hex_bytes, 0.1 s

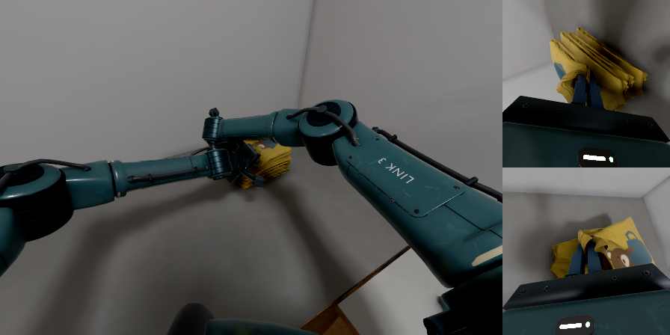R -58 397 617, 18 68 71, 79 -53 31, 7. L 9 399 517, 42 54 72, -64 75 -18, 5. Base. Head -14 39. Camera 1265, 0 63 78, 100 0 0

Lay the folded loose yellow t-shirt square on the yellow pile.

80681C7FB800800800C378007E47FB800800800D71800800800800800
